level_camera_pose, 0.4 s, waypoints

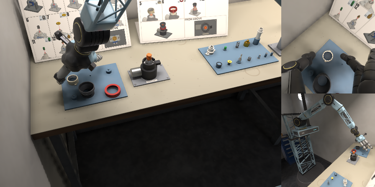R -260 629 708, -44 84 33, 56 -3 83, 80, tips 0 -53 176, 30 125 157, 0 50 178, -30 125 157. Base. Camera 693, 0 73 69, 100 0 0
R435657427456584533556497583080t500500500i500500500m500500500r500500500 B500500500

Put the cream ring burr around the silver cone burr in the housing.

R435664427456584533556497583049t500517500i500499500m500483500
